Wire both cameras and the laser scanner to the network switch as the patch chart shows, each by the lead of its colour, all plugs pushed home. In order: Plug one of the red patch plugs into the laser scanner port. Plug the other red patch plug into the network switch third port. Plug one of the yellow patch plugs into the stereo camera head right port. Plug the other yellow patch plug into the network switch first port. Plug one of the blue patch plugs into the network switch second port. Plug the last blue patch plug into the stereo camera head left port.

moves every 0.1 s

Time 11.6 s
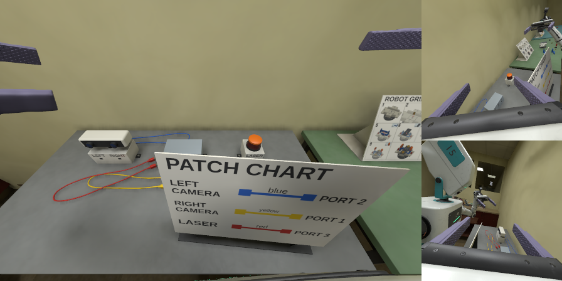C547 R562512299400503503503499600114e632569250 L442521302567536565564517425128e379569246 E496546

R463470524484500508460 L466516533499507515500
R463472525484500509460 L466518533498506515460e490479497
R464474526483501509460 L467519532497505514460e489475495
R464476525483501509473 L469519531497504514460
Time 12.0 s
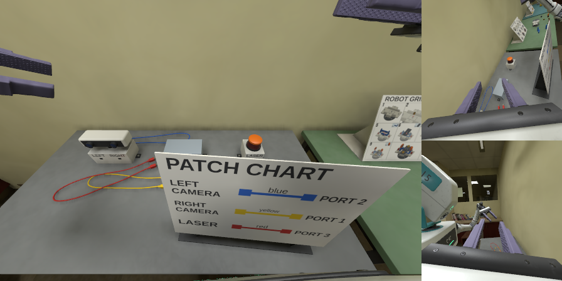C547 R546500310400492503501524597034e632559259 L428529317564553555550526417049e375560245 E496546

R464480524483501508500 L471520530497503513477e496479506
R464483524482501508500 L472521530497502512500e498481508
R464486523482502507500 L474522529497501512500e502485513
R465489523482502506500 L477523528496501512500e504487514
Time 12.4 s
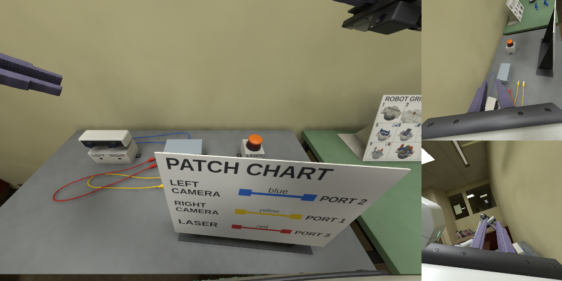C547 R529492320402483507498549587026e626556271 L416538330556567549540530413026e375552250 E496546

R465493523482502506500 L479525527495500511500e504487513
R465497522482503505500 L481526527495498511500
R466503521482503503500 L484529526495497510500
R467507521481503502500 L488531524494496510500
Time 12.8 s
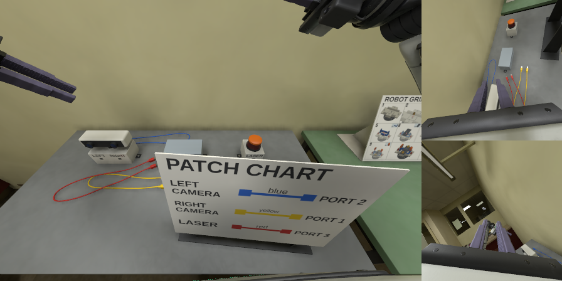C547 R514491330403480516497570571026e621552279 L407551341544579543536528411026e378548257 E496546

R467514521481504501500 L492534522494495510500
R467521519482504499500 L496535520494495509500
R469530517482504496500 L502538517493494508500
R472538515483505494500 L508540513493492507500
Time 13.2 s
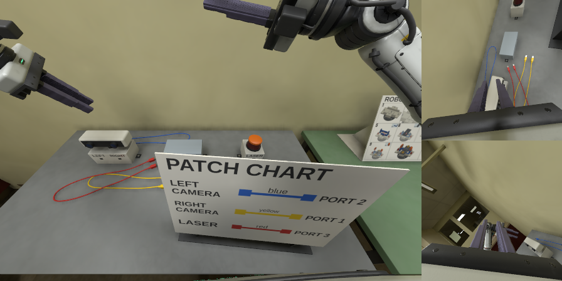C547 R500500338404488525502587548026e618545284 L405567350530588536539524411026e382550264 E496546

R476545512485505491500 L515542509494492507500
R480551508486505489500 L521542505495493506500
R484556505488504487500 L525541501495493505500
R489558503490504486500 L528540497495494504500
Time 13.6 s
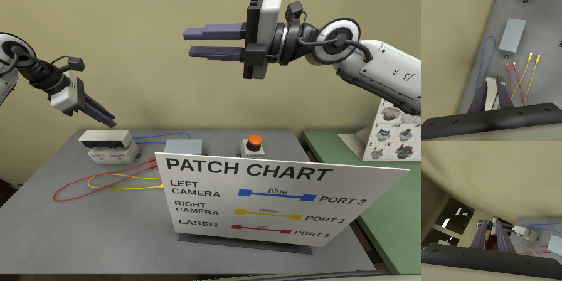C547 R491522342406509532519594529026e617537285 L414585352518594531547519414026e386556266 E496546

R493558500491503486500 L530537495496495503500
R496558498492503486500 L532536492497495502500
R499558497493503485500 L533535490498496501500
R501557495495502485500 L535535489498497501500e511521501
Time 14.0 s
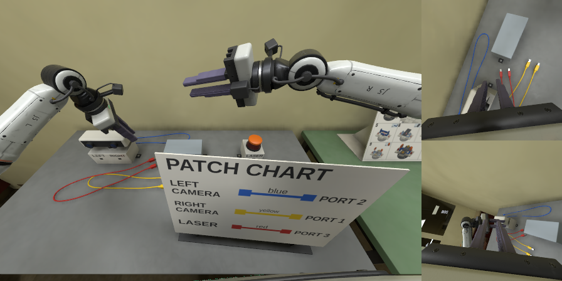C547 R488548342412532534539590516026e615532286 L428602349512596527552517417026e390563267 E496546

R503557494495501485500 L535535487498498501500e512522501
R505555494495502486500 L535535487498498501500
R506545494497502488500e495498504 L529531489
R505533494498501491500 L521525491
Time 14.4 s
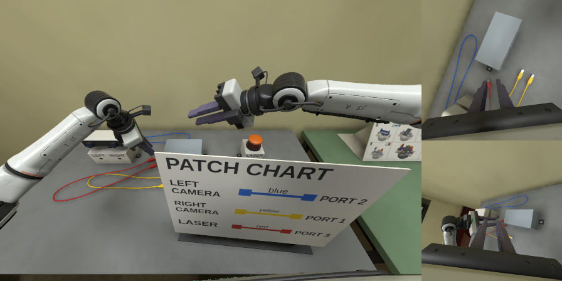C547 R490571339421551534557581510026e613532288 L442616344509596525555516418026e395572267 E496546

R503519496498500495500 L513517494
R501510499 L506512497
R501504500500500499500 L502506499
hold
